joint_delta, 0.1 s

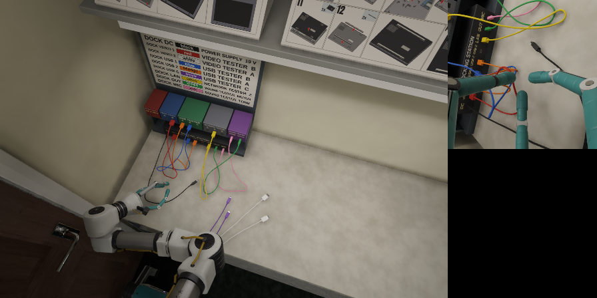R joints 61 11 -107 109 12 -114 -56, 548 21 103, 74 -32 -59, -53 25 -81, 20, tips 0 -17 199, 14 8 199, -14 8 199. Torso joints 471. Base. Camera 300 -313 1097, 44 15 -88, 34 -94 1

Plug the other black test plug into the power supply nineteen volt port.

R478513503455506526516499t500500500i500500500m500500500 B500500500
